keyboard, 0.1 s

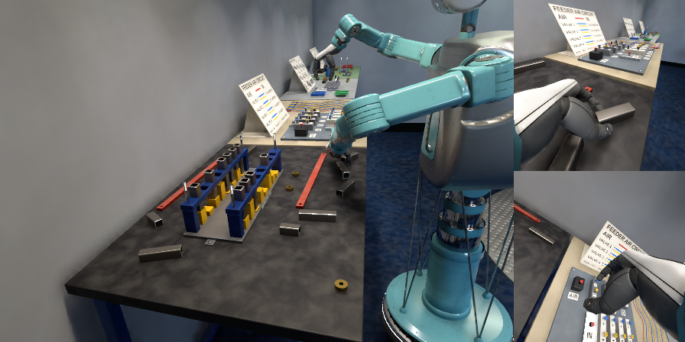R 270 209 1452, 0 100 0, -80 0 61, 28, tips 15 17 124, 15 76 125, 6 44 74. L 301 484 1194, 53 76 37, 57 0 -82, 17, tips 15 -24 124, 16 -69 125, 6 -43 74. Base. Camera 502, -3 39 92, 100 8 0

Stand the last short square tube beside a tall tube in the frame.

L> x17 thumb 2 -12 -6 index 2 11 -6
